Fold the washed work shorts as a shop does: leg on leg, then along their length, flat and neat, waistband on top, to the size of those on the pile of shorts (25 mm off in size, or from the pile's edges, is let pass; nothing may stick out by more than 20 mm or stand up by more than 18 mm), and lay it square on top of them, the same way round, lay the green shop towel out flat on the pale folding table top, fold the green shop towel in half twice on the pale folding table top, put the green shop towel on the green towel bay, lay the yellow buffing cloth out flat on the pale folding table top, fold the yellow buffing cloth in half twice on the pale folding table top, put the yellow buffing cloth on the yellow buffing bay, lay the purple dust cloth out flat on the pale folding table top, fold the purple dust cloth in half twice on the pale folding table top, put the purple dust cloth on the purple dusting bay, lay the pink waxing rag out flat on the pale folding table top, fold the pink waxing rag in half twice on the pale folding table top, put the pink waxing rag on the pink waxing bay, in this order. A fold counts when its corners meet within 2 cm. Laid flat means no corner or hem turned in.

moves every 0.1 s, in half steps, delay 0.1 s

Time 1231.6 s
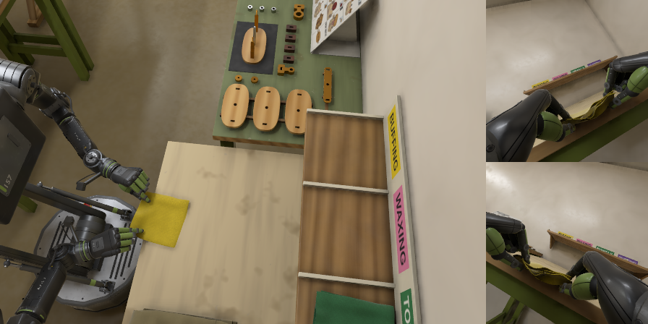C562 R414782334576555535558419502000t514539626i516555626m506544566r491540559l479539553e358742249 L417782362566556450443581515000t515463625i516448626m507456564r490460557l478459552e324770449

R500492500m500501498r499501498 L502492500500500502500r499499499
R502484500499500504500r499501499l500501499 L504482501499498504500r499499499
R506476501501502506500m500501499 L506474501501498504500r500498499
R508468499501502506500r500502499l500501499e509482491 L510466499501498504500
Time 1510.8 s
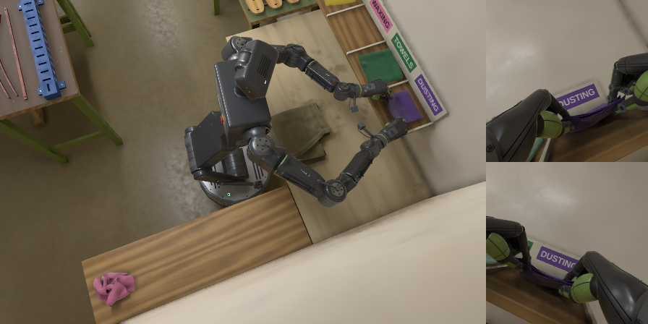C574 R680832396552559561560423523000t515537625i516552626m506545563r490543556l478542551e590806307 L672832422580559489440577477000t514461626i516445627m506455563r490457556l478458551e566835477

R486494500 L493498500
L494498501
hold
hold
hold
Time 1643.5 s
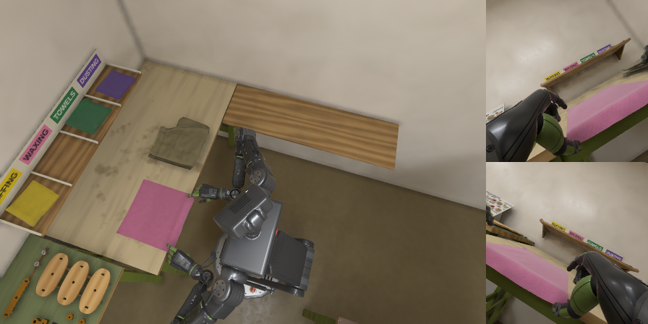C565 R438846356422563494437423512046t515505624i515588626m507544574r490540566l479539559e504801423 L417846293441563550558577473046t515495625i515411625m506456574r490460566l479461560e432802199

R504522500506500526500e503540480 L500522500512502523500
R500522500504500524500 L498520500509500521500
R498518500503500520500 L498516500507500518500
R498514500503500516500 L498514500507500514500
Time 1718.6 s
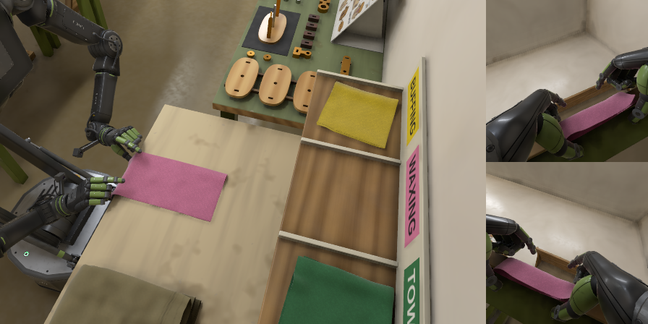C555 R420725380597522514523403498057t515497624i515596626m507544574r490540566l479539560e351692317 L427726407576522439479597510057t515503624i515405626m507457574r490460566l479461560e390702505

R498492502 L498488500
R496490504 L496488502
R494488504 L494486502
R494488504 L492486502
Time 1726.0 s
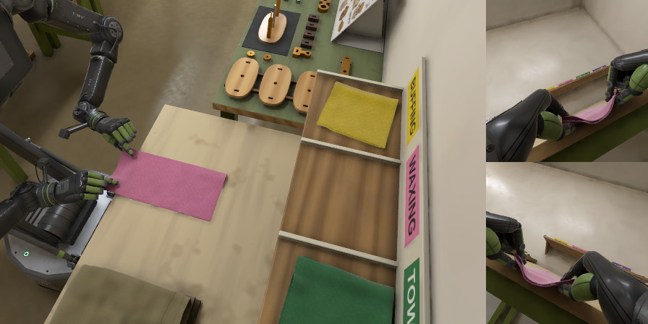C555 R415722381587546517548412494000t516538626i519552626m507545562r490543556l478542551e347685309 L423722409565546439456588519000t515463626i516448626m506455563r490457556l478458551e390696515

hold
hold
hold
hold
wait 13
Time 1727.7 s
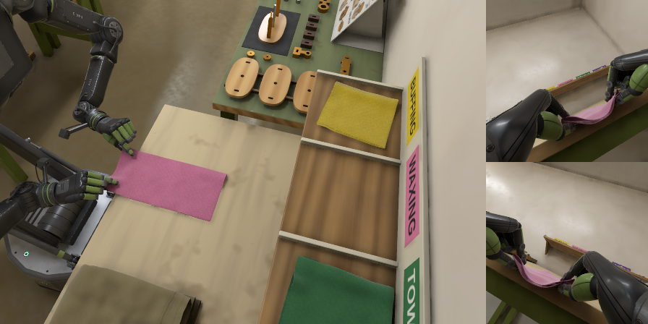C555 R415722381587546517548412494000t516538626i519552626m507545562r490543556l478542551e347685309 L423722409565546439456588519000t515463626i516448626m506455563r490457556l478458551e390696515

hold
hold
hold
hold
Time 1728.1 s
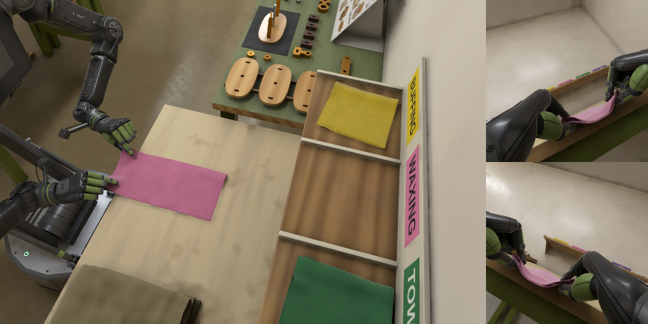C555 R415722381587546517548412494000t516538626i519552626m507545562r490543556l478542551e347685309 L423722409565546439456588519000t515463626i517449625m506455563r490457556l478458551e390696515

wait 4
Lt501484495
hold
hold
Li502513495
hold
hold
Lt501483495
hold
hold
Lt502485495
hold
hold
R500494500502500504500 L502492500500500506500
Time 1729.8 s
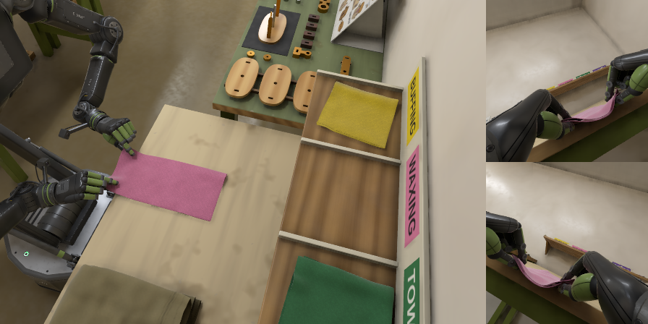C555 R415722381587546517548412494000t516538626i519552626m507545562r490543556l478542551e347685309 L423722409565546439456588519000t514461625i516447626m506455563r490457556l478458551e390696515

R502488498504498510500 L504486500502500512500
R506480496506498516500 L506478502502502516500
R508474496509498520500 L508474502503502520500e516476514
R508472496511496524500 L508470502503502526500
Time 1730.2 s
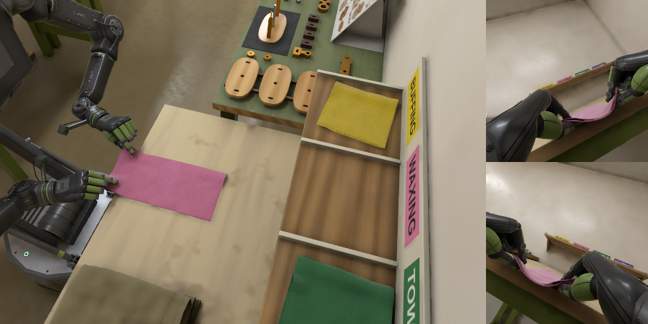C555 R416720381584551519554416492000t516538626i519552626m507545562r490543556l478542551e347682307 L423720409561551439450584521000t514461625i516447626m506455563r490457556l478458551e391694516

R508474496511496526500e501460476 L508470500505502528500
R508472496513496526500 L508470498505504528500
R508468496513496526500 L510470498503504528500
R508466496511498526500 L510468500503502528500
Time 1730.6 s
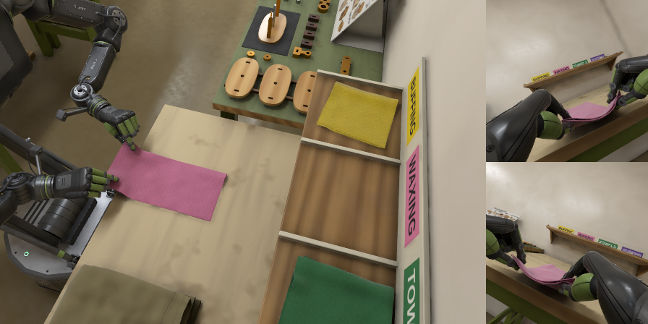C555 R417715380572564527568428487000t516538626i519552626m507545562r490543556l478542551e347674302 L425715409548564440435572524000t514461625i516447626m506455563r490457556l478458551e395689519

R508470500509500526500 L510470500505500528500
R508472500509500528500e514458490 L510470498507500528500
R506472498507502528500 L510470498509498528500
R508472498507502528500 L508472498511498528500e538464487
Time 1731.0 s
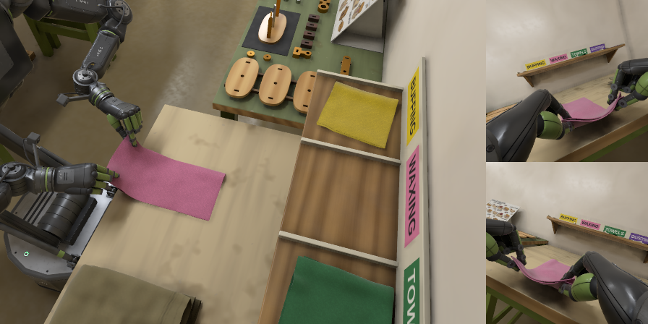C555 R419708380556576533583447482000t516538626i519552626m507545562r490543556l478542551e348663298 L427708409531576443420553527000t514461625i516447626m506455563r490457556l478458551e402681519

R508474498507504528500 L506474496509498528500
R508474496507504528500 L506472496509496528500
R508474498507502528500 L506472498509496528500
R508474496507502530500 L508472498509498528500
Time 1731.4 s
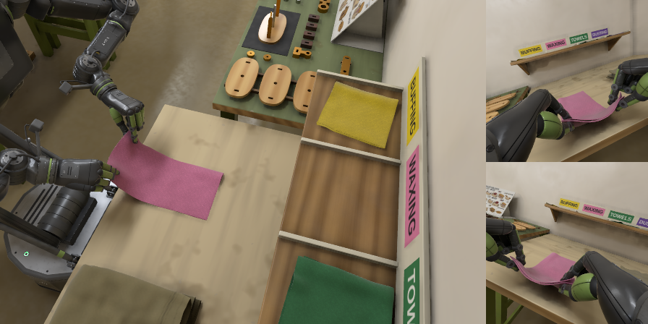C555 R420704379542583535590463478000t516538626i519552626m507545562r490543556l478542551e351657298 L428704408518583448411537528000t514461625i516447626m506455563r490457556l478458551e408676517

R506474496505502528500 L508476500509498528500
R508474498505502528500e518448502 L510476500511496528500e528458485
R510474500507504528500 L510474500509496528500
R512472500507504530500 L510474500509498528500
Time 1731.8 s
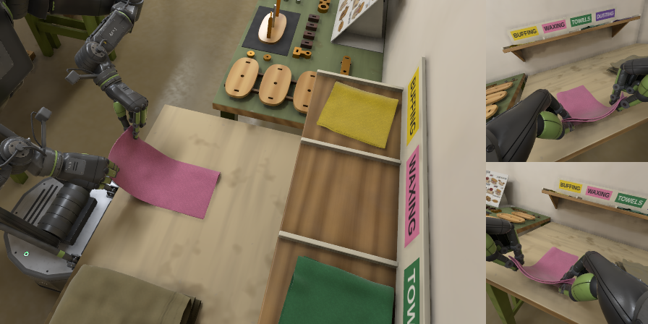C555 R422699378525589539596484475000t515538626i519552626m507545562r490543556l478542551e354647297 L430699408501589454405515528000t514461625i516447626m506455563r490457556l478458551e414668513

R510474500507502530500 L508476500509498528500
R510472498507502528500 L510474498509498528500
R508472496509504528500 L510474496507498528500
R510472496509504528500 L510474496507496528500
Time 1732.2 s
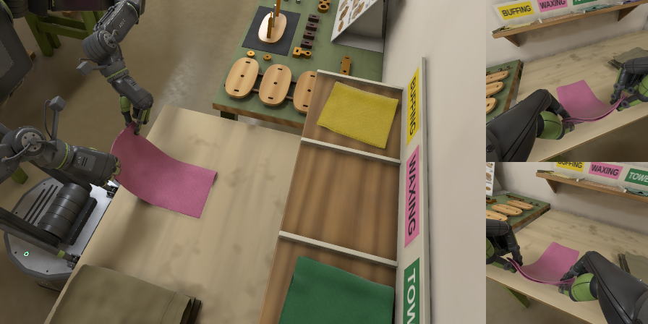C555 R424693378505590544596509472000t515538626i519552626m507545562r490543556l478542551e358636299 L432693408481590460404491526000t514461625i516447626m506455563r490457556l478458551e419660509

R510474496509504528500e514468512 L510474498507496528500
R510474496509502528500 L510474498509498528500
R508474498509502528500 L510474498507498528500
R508476498507502526500 L510474496507498526500
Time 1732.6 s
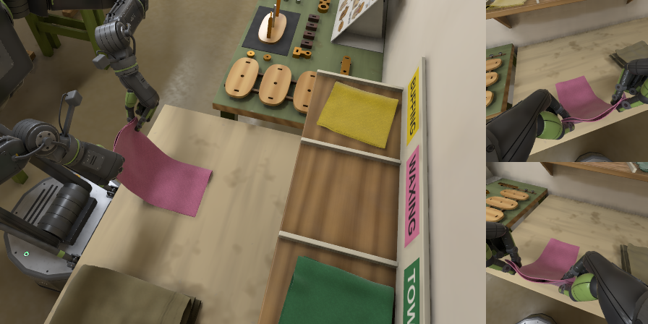C555 R426688377490586549592527471000t515538626i519552626m507545562r490543556l478542551e360631301 L434688407466587464407472523000t514461625i516447626m506455563r490457556l478458551e421657506

R506482498507502522500 L508478498507498522500
R506486498504502518500 L506482498504498518500e510484484
R504488498504502514500 L504486500502498514500
R500492500 L502492502
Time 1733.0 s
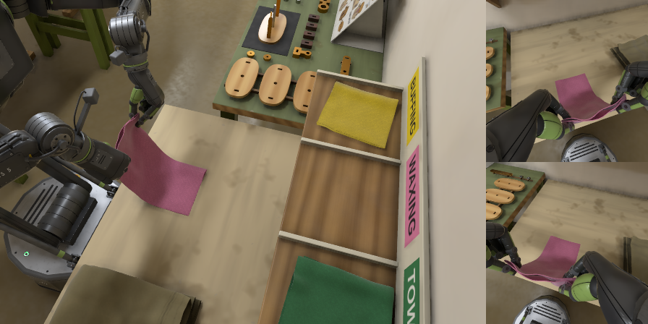C555 R427684377476581554585544472000t515538626i519552626m507545562r490543556l478542551e363629303 L435683406452581466413456520000t514461625i516447626m506455563r490457556l478458551e424653501

hold
L498498500
hold
hold
hold
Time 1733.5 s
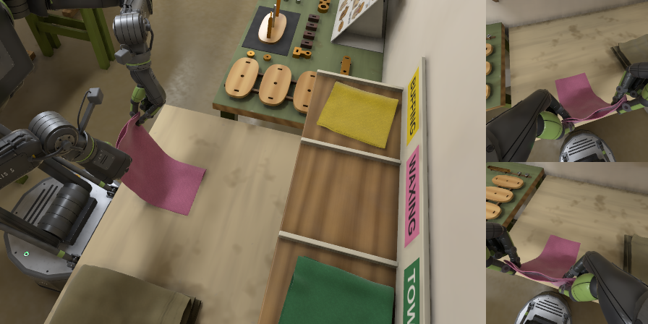C555 R427683377474580555584547472000t515538626i519552626m507545562r490543556l478542551e363629303 L436683406449579467414453519000t514461625i516447626m506455563r490457556l478458551e424653501

hold
L496498502
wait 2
L498498500
hold
R502500500 L500502500
R508506500500500502500 L504510498500500502500
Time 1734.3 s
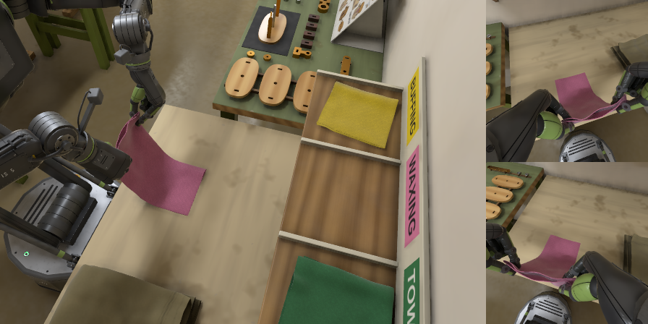C555 R427683377474580555584547472000t515538626i519552626m507545562r490543556l478542551e363629303 L435683406449579467414453519000t514461625i516447626m506455563r490457556l478458551e424653501

R514516500 L510518496
R518522498500500502500 L514524494502500502500
R522526495502500502500 L518528492502500502500
R524530493502500504500 L522532489500498502500
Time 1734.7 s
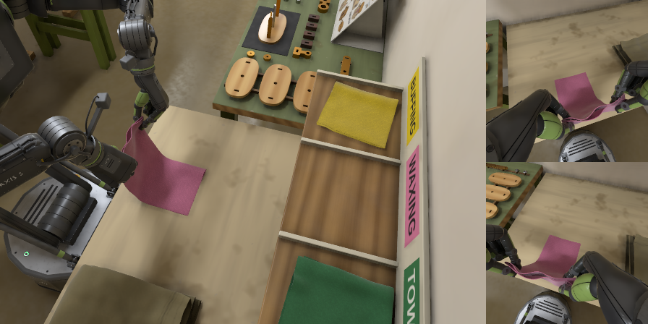C555 R430687376473579555583548472000t515538626i519552626m507545562r490543556l478542551e366631304 L438686405448579467414452519000t514461625i516447626m506455563r490457556l478458551e424655499

R524532489e518512512 L524534489500498504500
R524532489500500504500 L524534489500500504500
R524532491502500504500 L524534489
R526534493502500504500 L524534491500500502500
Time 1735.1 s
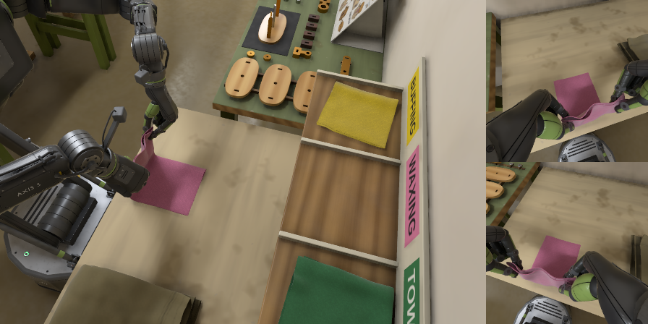C555 R436693374471578556582551473000t515538626i519552626m507545562r490543556l478542551e369634307 L443694403446578467416449518000t514461625i516447626m506455563r490457556l478458551e425657496

R528530493 L524528493500500504500
R528530493500500502500 L524530495500500504500
R526528493500500504500 L526530493502500504500
R526530493502502504500 L530528493
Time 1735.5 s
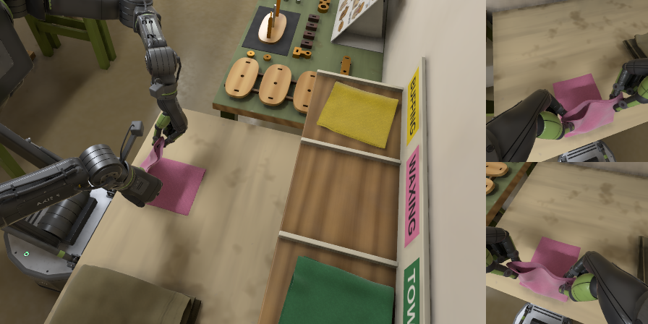C555 R443702372468576557580554473000t515538626i519552626m507545562r490543556l478542551e374640311 L449702401443576468418446519000t514461625i516447626m506455563r490457556l478458551e425661491

R530530491 L530528491500498502500
R530528489500500502500 L532528491500498502500
R530522491 L532526491
R528520493 L528522493500500500500
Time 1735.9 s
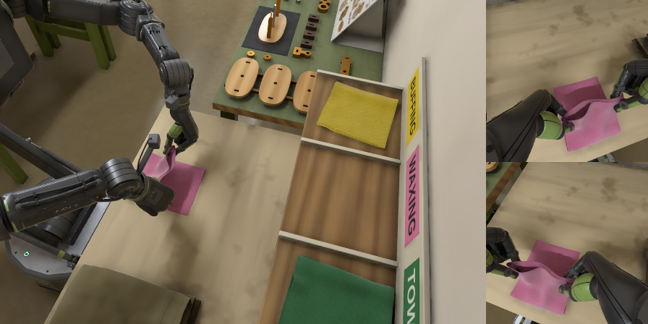C555 R449708370466575557579556474000t515538626i519552626m507545562r490543556l478542551e377644314 L455708399442575468419444518000t514461625i516447626m506455563r490457556l478458551e425663487

R522516495 L522518495
R518510500500500500500 L518512496500500500500
R512504500 L510506498
R504502502
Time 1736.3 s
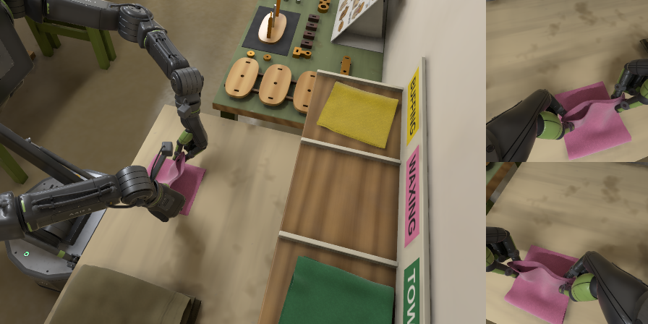C555 R454712369466574557578556474000t515538626i519552626m507545562r490543556l478542551e381647318 L461712398441575469419444518000t514461625i516447626m506455563r490457556l478458551e426664482

L500498500
hold
hold
hold
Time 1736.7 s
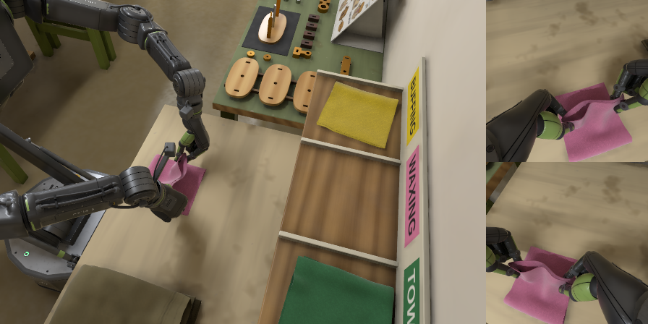C555 R455712369466575557578556474000t515538626i519552626m507545562r490543556l478542551e382647319 L462713397441575468419444518000t514461625i516447626m506455563r490457556l478458551e426664481

hold
L498496502
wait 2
L498496500
R498498500
L498498500
R500500498 L502500500
R504502498 L506502500
R510504498 L512504500
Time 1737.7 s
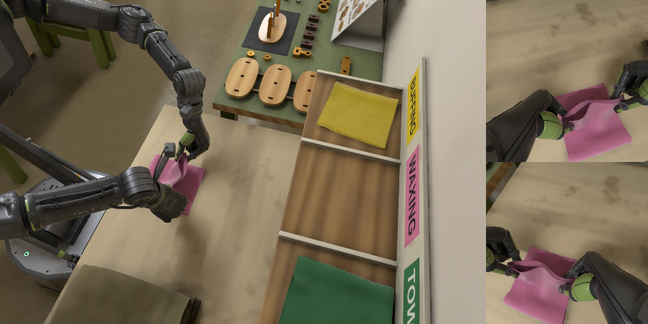C555 R455713369466575557578556474000t515538626i519552626m507545562r490543556l478542551e382648319 L462713397441575468419444518000t514461625i516447626m506455563r490457556l478458551e426664480

R512508498500500498500 L516506502500500498500
R514508498 L518506502
R516508496500502498500 L518508500498500498500
R516510496500502498500 L516508498498500498500
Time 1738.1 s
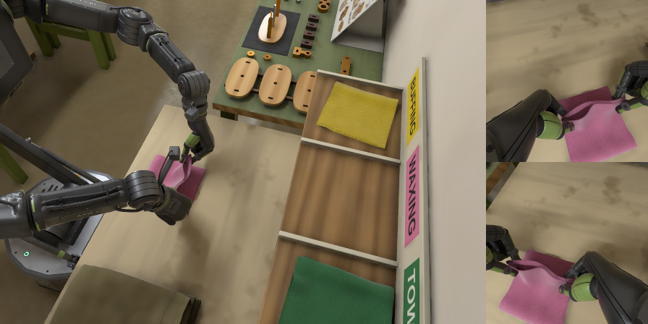C555 R458714368466575557579556474000t515538626i519552626m507545562r490543556l478542551e383649321 L466714397442575469419444518000t514461625i516447626m506455563r490457556l478458551e426664478

R514512498498500496500 L514510498500500496500
R514510498498500494500 L516510498500500494500
R514510496498500494500 L516512500
R512508496 L510508500500500496500
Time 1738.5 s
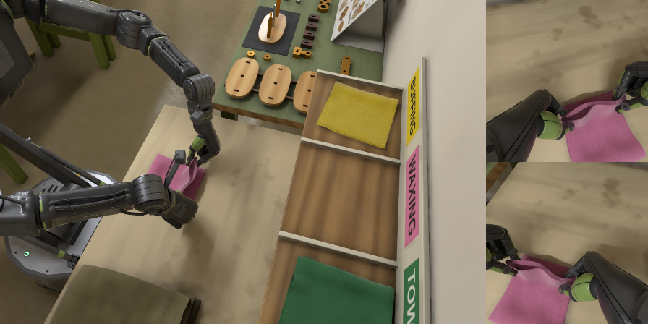C555 R462717367468576557580554473000t515538626i519552626m507545562r490543556l478542551e385651324 L470717397444576468417447519000t514461625i516447626m506455563r490457556l478458551e426665475

R508504498500500498500 L506504498
R502500500500500498500
L500498500
R498498500
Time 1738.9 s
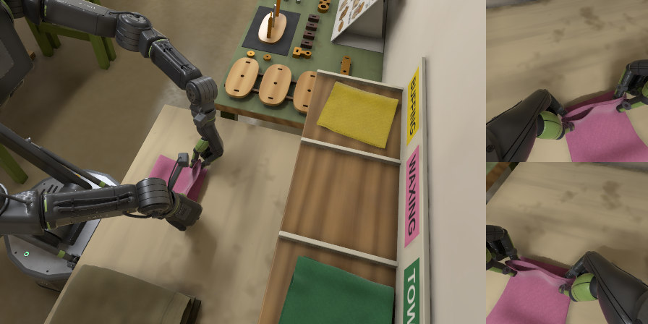C555 R464719366470577557581552473000t515538626i519552626m507545562r490543556l478542551e386652325 L472719396445577468417448519000t514461625i516447626m506455563r490457556l478458551e426665473

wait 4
Rt501515495i500487495m500500501r500500501 Lt502487496i503514495r500499500
R500496500t501506497i499496498m500499504r500499503l501499503 L498496502t501496498i501505498m500501504r500500503l501501503
R500494500t500494499i497509500m500498508r500499504 L498494502t501507499i499492500m500501509r500502508
R500492502t500488499i497515500m500500507r500498507l501498507e506492506 L500492500t500513499i497484500m500499508r500502505l501502507
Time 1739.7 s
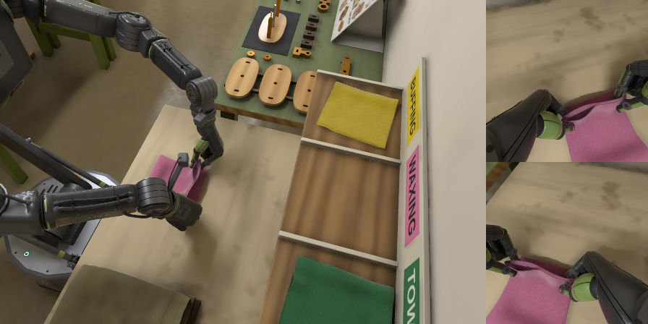C555 R465718366470577557581552473000t515538625i519553626m507544565r490542558l479541552e386652326 L472718396445577468417448519000t515461625i517446626m506456565r490458558l479459552e426665473

R500492502t500487499i496516499m499500506r500499504l500499504 L500492500t500514499i498485499m500500503l500501504
R500492500t500492499i498509499m499500505 L498492500t500508500i499492499m500500502r500500502
R502492496498500498500t500497500m500500502r500500502l500500502 L502492500498500496500m500500502l500500502
R504490492496500494500m500500502 L508492502500500494500r500500502
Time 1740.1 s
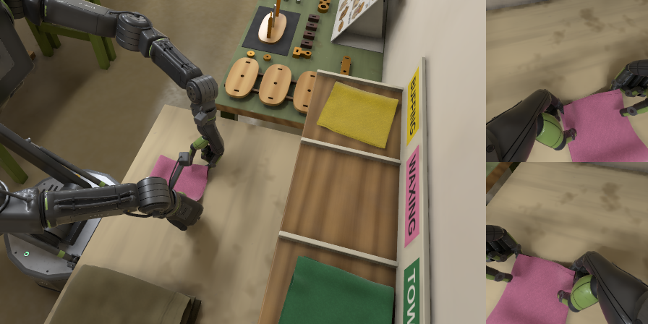C555 R465717366470577557581552473015t515526624i515568625m506543573r490541563l479540557e386651326 L472717396445577468416448519015t515474624i515432625m506456572r490459563l479460557e426664473

R508490488494498492500i500499500r500500502 L512492504500502492500m500500502r500500502
R510490488494498492500t500501500r500500502l500500501 L516492504500502490500l500500501
R512492488492498490500 L518492508500502488500r500500502
R514492486492498490500 L518490510500502486500r500501501
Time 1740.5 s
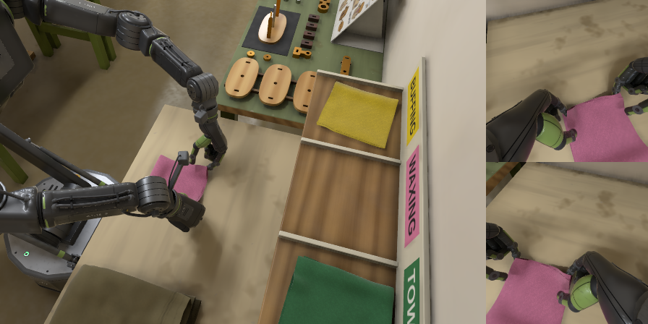C555 R467716364473580553584547472015t515525624i515568625m506543574r490541565l479539559e386650325 L475716396449580468414453520015t515474624i515432625m506456574r490459565l479461559e426664473

R512488484494498488500 L516488510502500486500e504488508
R510486484494498488500 L516486510502500486500
R508486482492500488500 L516484510500502486500
R505484480492500488500 L516484512500502486500
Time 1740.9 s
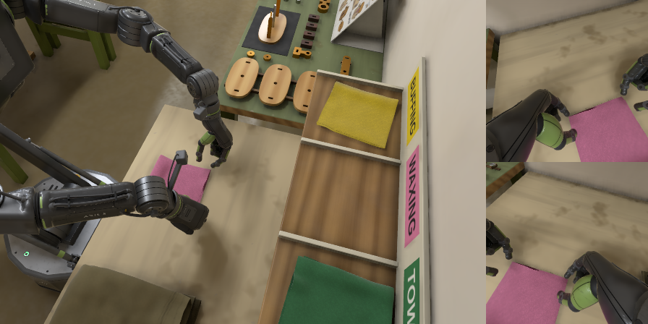C555 R470715360479585549588538471014t515526624i515568625m506543574r490541566l479539559e385649324 L480714398457585469410462520015t515474624i515432625m506456574r490460566l479461559e427662476

R502476484492498488500 L512474512500500486500
R498466488492498490500 L504464512502500488500
R494458492494500492500 L498458512502502490500
R490458498496500492500 L492458510502502490500
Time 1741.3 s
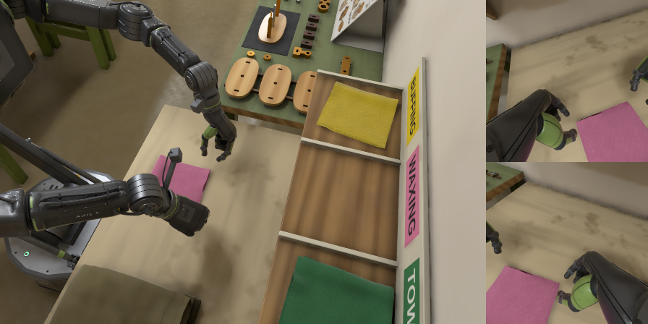C555 R472710356486589543591529469014t515526624i515568625m506543574r490541566l479539559e383645321 L483710401466589470407471521015t515474624i515432625m506456574r490460566l479461559e427660480

R490462498496498494500e492472488 L492464508
R492472500496498496500 L494470504500500496500
R496484500
L498494500500500498500
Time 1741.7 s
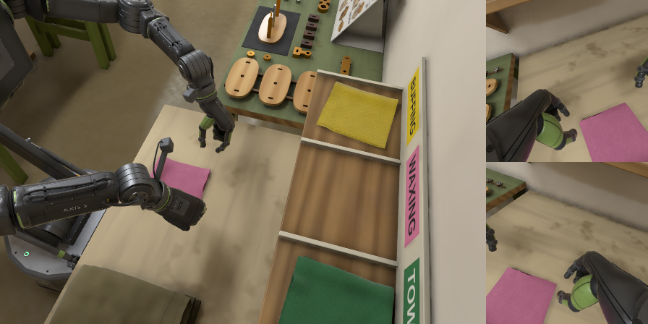C555 R470703355490591540592524469014t515526624i515568625m506543574r490541566l479539559e381640318 L483702402470591471405476521015t515474624i515432625m506456574r490460566l479461559e427657484

hold
hold
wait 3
R496496502
hold
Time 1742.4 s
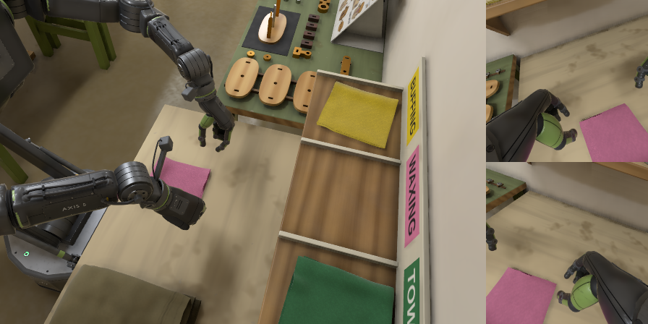C555 R470702355490591540592524469014t515526624i515568625m506543574r490541566l479539559e381639317 L483702402471591471405477521015t515474624i515432625m506456574r490460566l479461559e427657484

hold
hold
R496498508500494500500 L482498500500498500500
R494498514500488500500 L466498499500494500500
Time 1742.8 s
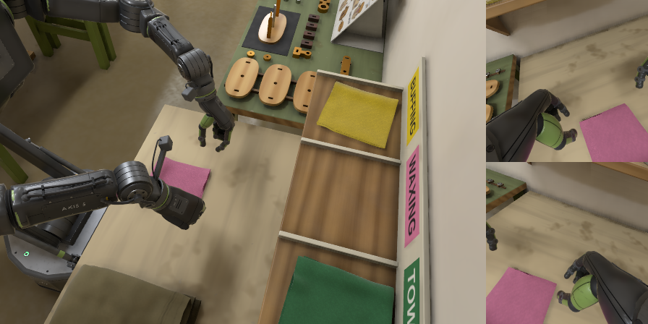C555 R470702356489591539593524471014t515526624i515568625m506543574r490541566l479539559e381639317 L482702402471591470405477521015t515474624i515432625m506456574r490460566l479461559e427657485

R491500522502480500500 L450500497498490502500
R489500526504476500500 L442500495498488502500e495502524
R489504526504472498500 L436502496498486502500
R489506528504468498500 L434502498498486502500
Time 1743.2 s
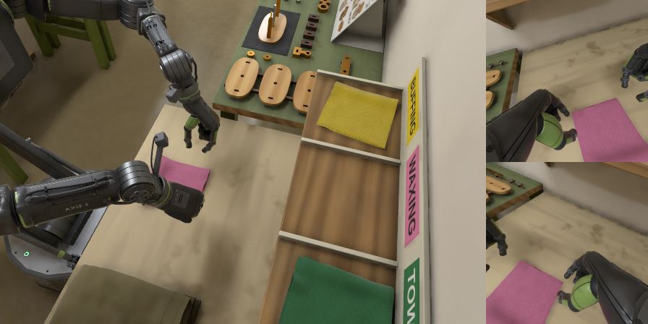C555 R468703361482590539596524487014t515526624i515568625m506543574r490541566l479539559e381642318 L470702401473590467404476512015t515474624i515432625m506456574r490460566l479461559e426658490

R489508528502468500500 L434508496496484502500
R489510526502468500500 L440510496496484502500
R491512524504468500500 L444512497498484502500
R491514520504468500500 L450512499498484502500
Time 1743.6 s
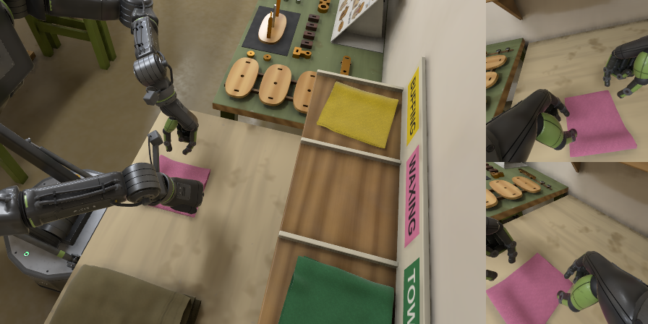C555 R466705366475590536597524509014t515526624i515568625m506543574r490541566l479539559e383645320 L459704400476589462403475503015t515474624i515432625m506456574r490460566l479461559e425661493

R492514518504466500500 L458512497496484502500
R492516514504468500500 L466514497496486502500
R494516512504468500500 L474516499498486502500e498510496
R496516508502468498500 L478518501498486502500
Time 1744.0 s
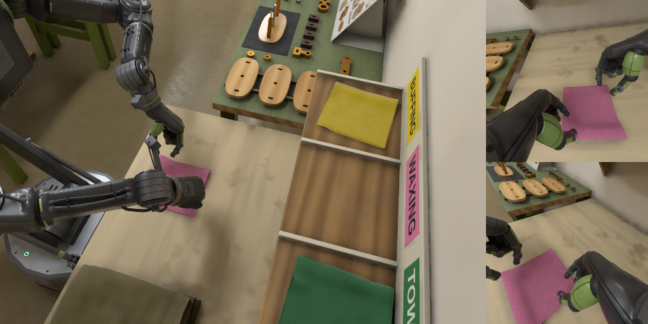C555 R465709369466589531592524532014t515526624i515568625m506543574r490541566l479539559e386651325 L450707399480588457404474492015t515474624i515432625m506456574r490460566l479461559e423664494

R498518506502476498500 L486518502498488502500
R498518502502484500500 L494520502498492502500
R498522502 L498522500
R498524502500498500500 L500524500500498500500
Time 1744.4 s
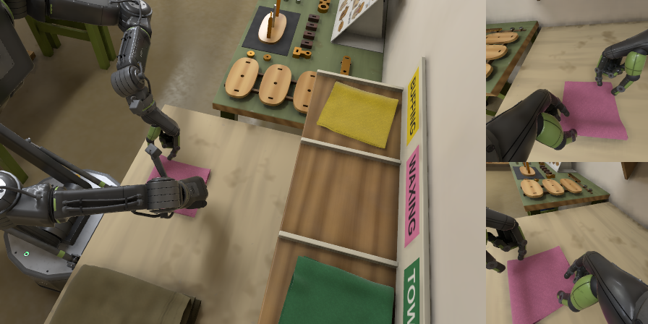C555 R465714370462588527585523547014t515526624i515568625m506543574r490541566l479539559e390655333 L448713399482587454405472485015t515474624i515432625m506456574r490460566l479461559e422668494

R498524500 L500526500
R498524500 L498526500
R496520500 L498522500
R496512500 L500514500
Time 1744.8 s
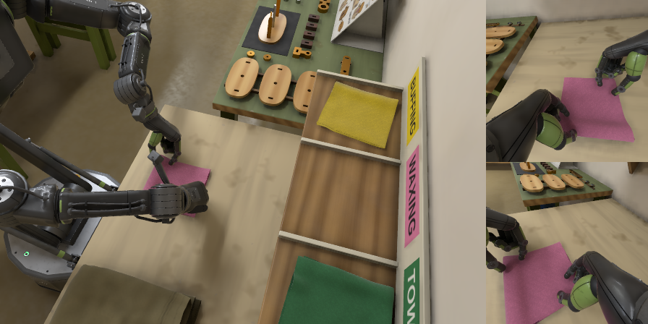C555 R465719370461588527585523548014t515526624i515568625m506543574r490541566l479539559e390658335 L449719399482587454405472484015t515474624i515432625m506456574r490460566l479461559e421671493

L500506500
R498500500
hold
Ri499500501
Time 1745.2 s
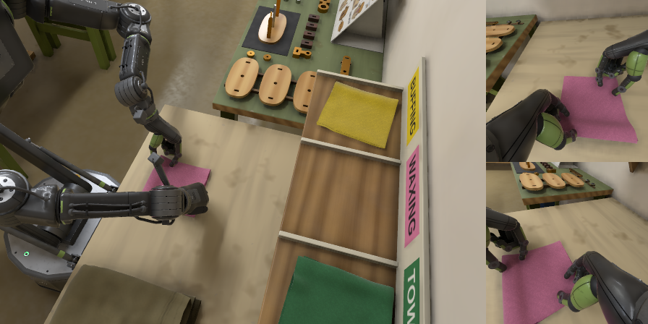C555 R465720370462588527585522548014t515526624i516567625m506543574r490541566l479539559e390659335 L449720399482587454405472484015t515474624i515432625m506456574r490460566l479461559e421671493

Ri499501501
R496500500 L498500500
R496502500 L498502500
L498504500
L498504500
Ri499502500 L498504500
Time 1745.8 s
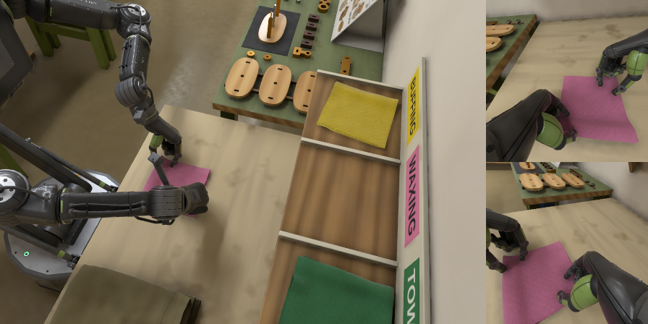C555 R465720370462588527585522548014t515526624i515567626m506543574r490541566l479539559e390659335 L449720399482587454405472484015t515474624i515432625m506456574r490460566l479461559e421671493

R494504498 L498504500500502500500i500500501
R486504498500506500500 L498502504500508500500t500499500
R474502497500514500500i499502500 L498502508500514500500
R466504495500518502500 L498504508502516500500i499498501
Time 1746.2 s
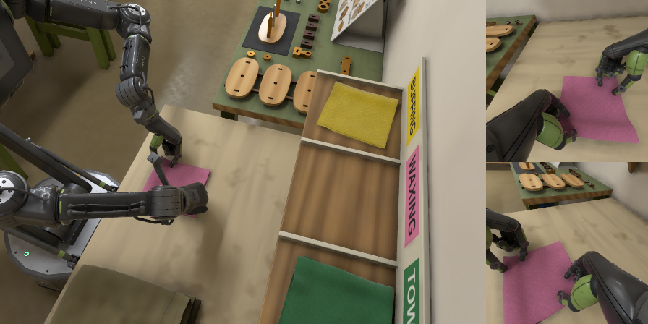C555 R464720370463589528586522546014t515526624i515567625m506544575r490541566l479539559e389659333 L449720399481587455405473487014t515474625i516434625m506456574r490460566l479461559e421671494

R466504495500518502500 L498502510502516502500
R466504497498518502500 L498502510500516502500i499496501
R466504499498518502500 L500504510500516500500i499496500
R466504501500518502500 L500504510502516500500
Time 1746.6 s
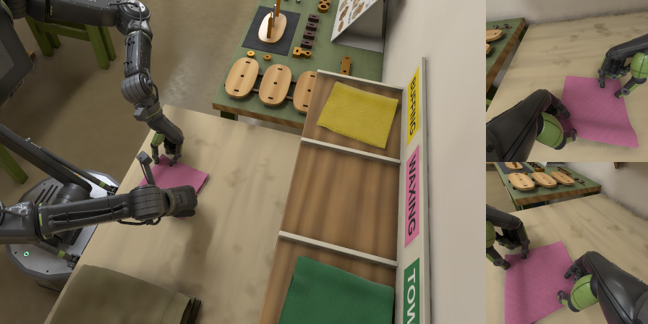C555 R458720369467589532591522534014t515526624i515568625m506544575r490541566l479539559e382658322 L449720401476587457404473498014t515474625i516435626m506456574r490460566l479461559e420670497

R466504501500516502500 L500504508502516502500i499495500
R464504501500516502500 L500504508500516502500
R464504501500518502500 L500502508500518500500i498495501
R466504503500518502500 L500502508502518500500i498494501
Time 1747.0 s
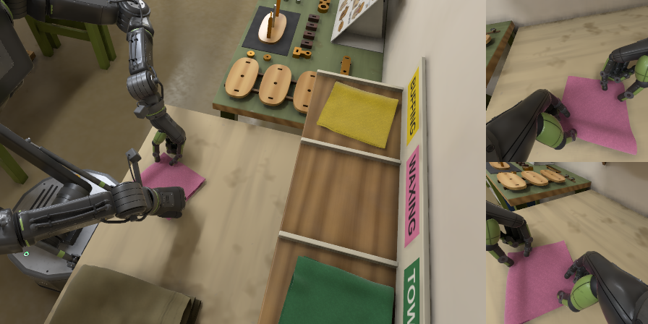C555 R452720370471589536595522522014t515526624i515568625m506544575r490541566l479539559e375657314 L449720402471587460404473510014t515474625i516434625m506456574r490460566l479461559e420669499

R466504503500518502500i500501501 L500504506502516500500
R464504505498518502500 L500504504500516500500
R464504505498516502500 L500504504500516502500
R464504507500516502500 L500504502502516502500
